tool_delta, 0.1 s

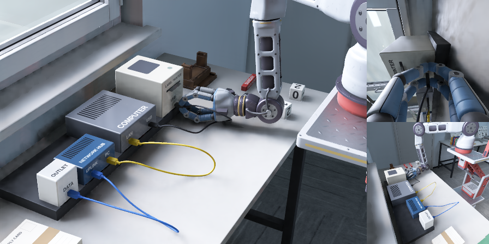R 25 871 1573, -97 9 23, 8 100 -4, 0, tips 18 -3 145, 18 5 146, -18 8 145, -18 -9 145. Base. Camera 1661, 1 51 86, 100 -2 0

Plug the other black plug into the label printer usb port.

R501500503500500500500t500532475i500456461m500456465r500544465 B500500500
